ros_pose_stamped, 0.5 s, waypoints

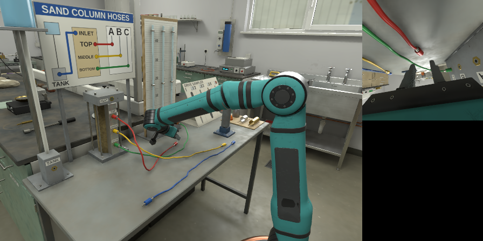R 695 -94 872, 5 -76 -65, 100 6 0, 36. Base. Camera 26 725 1371, 57 -74 -36, -78 -62 4
pose: {position: {x: 0.6946, y: -0.0938, z: 0.8725}, orientation: {x: 0.624, y: 0.659, z: -0.288, w: 0.307}}
gripper: {position: 0.0362}
base: {forward: 0.0000, left: 0.0000, turn_left: 0.000}

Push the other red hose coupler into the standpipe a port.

pose: {position: {x: 0.6921, y: -0.0906, z: 0.8425}, orientation: {x: 0.624, y: 0.659, z: -0.287, w: 0.307}}
base: {forward: -0.0002, left: 0.0007, turn_left: 0.001}
